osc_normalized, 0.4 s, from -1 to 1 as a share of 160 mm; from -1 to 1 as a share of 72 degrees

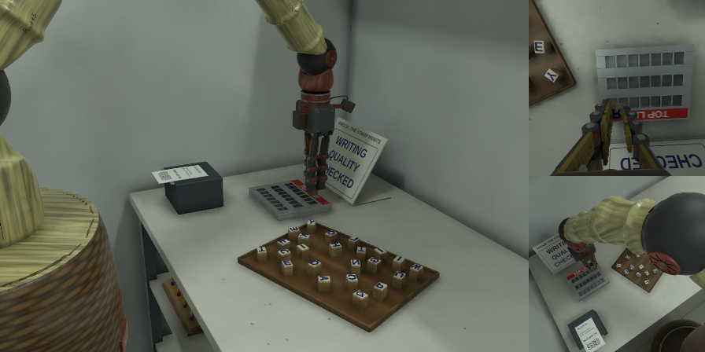R 578 428 70, 0 -1 -100, -28 96 -1, 15. Base. Camera 330 -682 531, 11 92 -37, 99 -13 0

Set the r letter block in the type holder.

[-0.028, 0.051, -0.002, -0.001, 0.001, 0.007, 0.85, 0.000, 0.000, 0.000]
